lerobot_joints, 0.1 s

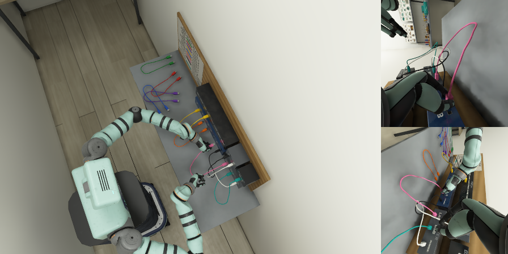R joints 66 56 -56 130 59 -91 38, 491 -115 1059, 61 -34 -71, 49 87 0, 0, tips 13 32 104, 13 47 106, 6 36 62. L joints 63 42 -56 84 82 -39 -51, 628 67 969, 72 -6 -70, 6 100 -2, 4, tips 13 -27 104, 13 -50 106, 6 -38 52. Torso joints 282. Base. Camera 292 -306 2576, 17 31 -94, 90 -43 2
{"right_j1.pos": 66.5, "right_j2.pos": 55.6, "right_j3.pos": -55.9, "right_j4.pos": 130.0, "right_j5.pos": 59.4, "right_j6.pos": -91.4, "right_j7.pos": 38.2, "right_grip.pos": 0, "right_thumb_x.pos": 12.5, "right_thumb_y.pos": 31.6, "right_thumb_z.pos": 104.3, "right_index_x.pos": 13.4, "right_index_y.pos": 47.3, "right_index_z.pos": 105.6, "right_middle_x.pos": 5.6, "right_middle_y.pos": 36.3, "right_middle_z.pos": 61.9, "left_j1.pos": 62.6, "left_j2.pos": 42.1, "left_j3.pos": -55.7, "left_j4.pos": 83.8, "left_j5.pos": 81.7, "left_j6.pos": -39.1, "left_j7.pos": -50.9, "left_grip.pos": 5, "left_thumb_x.pos": 13.4, "left_thumb_y.pos": -27.3, "left_thumb_z.pos": 104.4, "left_index_x.pos": 13.0, "left_index_y.pos": -49.7, "left_index_z.pos": 106.0, "left_middle_x.pos": 5.5, "left_middle_y.pos": -37.9, "left_middle_z.pos": 52.5, "t1.pos": 281.5, "forward.pos": 0.0, "left.pos": 0.0, "turn_left.pos": 0.0}

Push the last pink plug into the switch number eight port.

{"right_j1.pos": 66.5, "right_j2.pos": 55.6, "right_j3.pos": -55.9, "right_j4.pos": 130.0, "right_j5.pos": 59.4, "right_j6.pos": -91.4, "right_j7.pos": 38.2, "right_grip.pos": 0, "right_thumb_x.pos": 12.5, "right_thumb_y.pos": 31.6, "right_thumb_z.pos": 104.4, "right_index_x.pos": 13.7, "right_index_y.pos": 46.9, "right_index_z.pos": 104.9, "right_middle_x.pos": 5.6, "right_middle_y.pos": 36.3, "right_middle_z.pos": 62.0, "left_j1.pos": 62.6, "left_j2.pos": 42.1, "left_j3.pos": -55.7, "left_j4.pos": 83.8, "left_j5.pos": 81.7, "left_j6.pos": -39.1, "left_j7.pos": -50.9, "left_grip.pos": 0, "left_thumb_x.pos": 14.4, "left_thumb_y.pos": -39.6, "left_thumb_z.pos": 100.4, "left_index_x.pos": 15.1, "left_index_y.pos": -37.1, "left_index_z.pos": 101.6, "left_middle_x.pos": 5.5, "left_middle_y.pos": -38.0, "left_middle_z.pos": 52.4, "t1.pos": 281.5, "forward.pos": 0.0, "left.pos": 0.0, "turn_left.pos": 0.0}
